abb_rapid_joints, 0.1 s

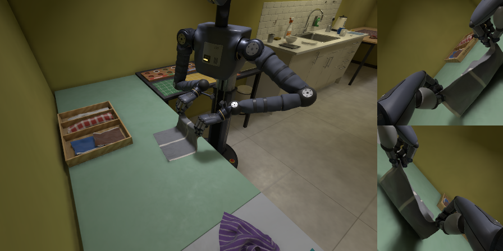R joints 2 13 -69 125 -57 -96 56, 359 -32 112, 42 -20 -88, 90 -5 44, 0, tips 12 43 125, 17 52 126, 4 51 126, -13 47 122, -27 49 110. L joints 27 67 -66 128 -10 -27 61, 445 158 119, 43 -20 -88, -66 60 -46, 0, tips 16 -43 124, 21 -56 126, 4 -51 125, -12 -47 121, -28 -49 110. Torso joints 756. Base. Camera 1058 568 732, -63 -48 -61, -62 78 2
T_ROB_R: MoveAbsJ [2.2,12.6,-68.9,125.4,-56.6,-95.8,55.8], vmax, fine, tool0;
T_ROB_R: g_MoveTo 0.0;
T_ROB_R: Set_thumb [12.0,42.6,124.6];
T_ROB_R: Set_index [17.4,51.9,125.8];
T_ROB_R: Set_middle [3.7,51.0,125.5];
T_ROB_R: Set_ring [-12.8,46.8,122.0];
T_ROB_R: Set_little [-27.1,49.1,109.5];
T_ROB_L: MoveAbsJ [26.9,67.3,-66.2,128.0,-9.8,-26.6,60.8], vmax, fine, tool0;
T_ROB_L: g_MoveTo 0.0;
T_ROB_L: Set_thumb [15.9,-43.3,124.3];
T_ROB_L: Set_index [21.0,-55.8,125.8];
T_ROB_L: Set_middle [4.1,-50.5,125.4];
T_ROB_L: Set_ring [-12.5,-46.8,121.2];
T_ROB_L: Set_little [-28.1,-48.7,109.5];
Set_torso [756.5];
Set_base [0.0,0.0,0.0];

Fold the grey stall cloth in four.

T_ROB_R: MoveAbsJ [3.4,11.8,-63.4,127.7,-48.2,-96.6,51.9], vmax, fine, tool0;
T_ROB_R: Set_thumb [18.0,66.9,114.5];
T_ROB_R: Set_index [19.5,36.5,119.2];
T_ROB_R: Set_middle [5.0,44.3,121.8];
T_ROB_R: Set_ring [-12.8,46.7,122.0];
T_ROB_R: Set_little [-27.1,49.6,109.4];
T_ROB_L: MoveAbsJ [39.4,65.5,-73.6,127.0,7.8,-31.0,51.0], vmax, fine, tool0;
T_ROB_L: g_MoveTo 0.6;
T_ROB_L: Set_thumb [15.9,-54.3,120.3];
T_ROB_L: Set_index [21.0,-48.8,122.8];
T_ROB_L: Set_middle [4.1,-47.5,123.4];
T_ROB_L: Set_little [-28.0,-48.7,109.5];
Set_base [0.1,0.0,0.0];
